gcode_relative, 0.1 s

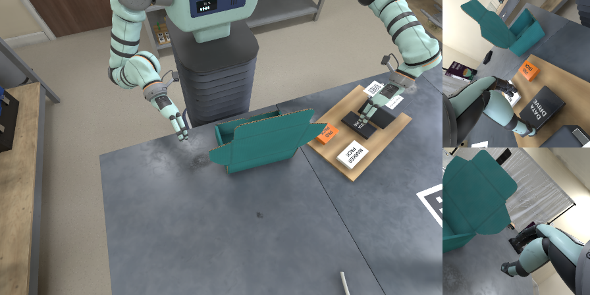R 444 -236 933, 46 8 -88, 87 17 47, 40, tips 12 13 104, 18 66 105, 3 65 105. L 534 384 853, 9 7 -99, -37 93 4, 72, tips 12 2 104, 18 -82 105, 3 -82 105. Base. Camera 811 -233 1483, -45 14 -88, 33 94 -2

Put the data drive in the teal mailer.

T1 G91 G1 X0.0 Y0.0 Z0.0 A0.0 B0.0 C0.0 S40.5
T2 G91 G1 X0.2 Y-0.1 Z-9.2 A0.2 B0.2 C0.0 S72.3
